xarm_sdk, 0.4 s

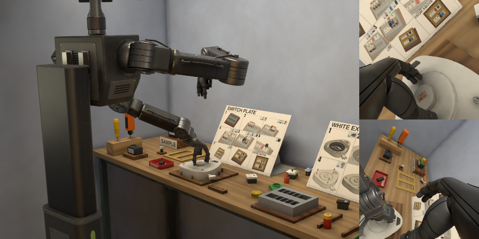R 544 -87 386, 0 0 -100, 62 78 0, 66, tips 12 0 104, 20 79 105, 5 79 105, -8 34 55, -18 33 50. L 588 -35 69, 2 2 -100, -99 16 -1, 60, tips 12 -3 104, 20 -76 106, 5 -75 105, -8 -34 54, -18 -33 48. Base. Camera -996 -1270 669, 75 64 -20, 65 -76 -3
right.set_servo_cartesian([544.0, -86.8, 386.4, 180.0, -0.3, 141.6])
right.set_gripper_position(697)
right.move_thumb(12.1, 0.0, 104.5)
right.move_index(20.0, 78.8, 105.0)
right.move_middle(5.3, 78.7, 105.4)
right.move_ring(-8.2, 33.9, 55.2)
right.move_little(-17.9, 33.0, 50.3)
left.set_servo_cartesian([588.5, -35.3, 69.1, -179.2, 1.4, -99.2])
left.set_gripper_position(631)
left.move_thumb(12.3, -2.9, 104.4)
left.move_index(19.6, -75.5, 105.8)
left.move_middle(5.5, -75.1, 105.2)
left.move_ring(-8.3, -33.8, 53.9)
left.move_little(-18.3, -33.2, 47.5)
base.move(0.0, 0.0, 0.0)

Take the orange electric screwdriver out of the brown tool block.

right.set_servo_cartesian([543.9, -86.6, 386.4, 180.0, -0.3, 141.6])
right.move_thumb(12.1, 0.1, 104.5)
right.move_index(20.0, 78.5, 105.4)
right.move_middle(5.3, 78.9, 105.4)
right.move_ring(-8.2, 33.8, 55.3)
right.move_little(-17.7, 33.0, 50.4)
left.set_servo_cartesian([588.6, -33.6, 95.9, -179.3, 1.4, -99.2])
left.set_gripper_position(650)
left.move_thumb(12.3, -2.6, 104.5)
left.move_index(19.5, -75.8, 105.8)
left.move_middle(5.0, -76.5, 105.2)
left.move_ring(-8.3, -33.9, 54.6)
left.move_little(-18.2, -33.3, 48.8)
base.move(0.0, -0.1, 0.0)
